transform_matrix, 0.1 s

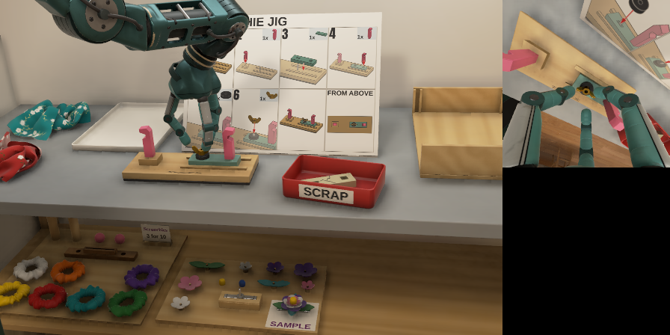R 459 -197 79, 0 0 -100, 15 -99 0, 37, tips 0 -29 152, 20 11 155, -26 15 153. Camera -575 -635 541, 86 28 -43, 28 -96 -6
matrix: 0.988 0.153 0.001 0.459 0.153 -0.988 -0.002 -0.197 0.000 0.002 -1.000 0.079; gripper: 0.037; thumb: 0.000 -0.029 0.152; index: 0.020 0.011 0.155; middle: -0.026 0.015 0.153

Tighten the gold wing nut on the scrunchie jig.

matrix: 1.000 0.023 0.000 0.460 0.023 -1.000 -0.002 -0.194 0.000 0.002 -1.000 0.091; gripper: 0.055; thumb: 0.000 -0.035 0.152; index: 0.030 0.017 0.153; middle: -0.031 0.018 0.153
